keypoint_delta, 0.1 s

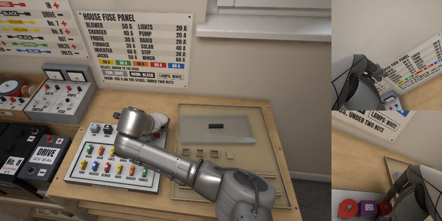R -55 655 439, -1 100 0, 63 1 78, 17, tips 15 28 134, 17 75 136, 7 47 75, -11 44 66. L -247 92 437, 0 100 0, -2 0 -100, 104, tips 9 10 133, 25 -112 135, 7 -113 135, -11 -113 131. Base. Camera 711, -2 76 65, 100 3 0

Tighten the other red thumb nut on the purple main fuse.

R499500501507499490495499508t500500500i500499500m500500504r500500504 L499500500 B500500500
